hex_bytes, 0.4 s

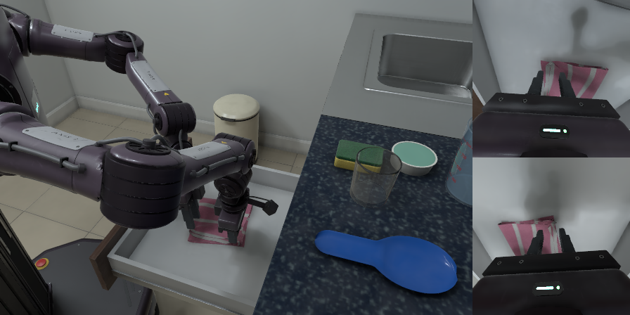R -11 714 583, 0 99 12, -27 12 -96, 32. L -121 712 624, 13 98 -15, 22 12 97, 32. Camera 1348, -1 63 78, 100 1 0

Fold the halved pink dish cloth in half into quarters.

7D37C68485F17DF7E2B607DB7AA8657AC81380DB67
